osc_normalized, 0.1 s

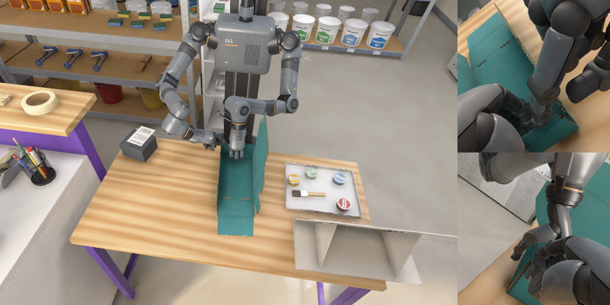R 555 -81 867, -13 24 -96, -8 96 25, 0, tips 35 77 95, 30 113 120, 6 40 65, -13 38 59. L 528 17 835, -32 -4 -95, -94 -14 32, 27, tips 17 -24 123, 25 -68 125, 6 -68 125, -14 -68 121. Base. Camera 1391 76 1752, -68 -6 -73, -13 99 3

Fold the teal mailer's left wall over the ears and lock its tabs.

[0.000, 0.000, 0.000, 0.000, 0.000, 0.000, 1.00, 0.000, 0.000, 0.000, -0.006, -0.007, 0.000, 0.000, 0.000, 0.000, 0.000, 0.000, 0.000, -0.001, -0.001, -0.006, 0.000, 0.000, 0.000, 0.59, 0.000, -0.007, -0.002, -0.001, 0.006, 0.000, 0.000, 0.008, 0.000, 0.001, 0.007, 0.000, 0.000, 0.000, 0.000]
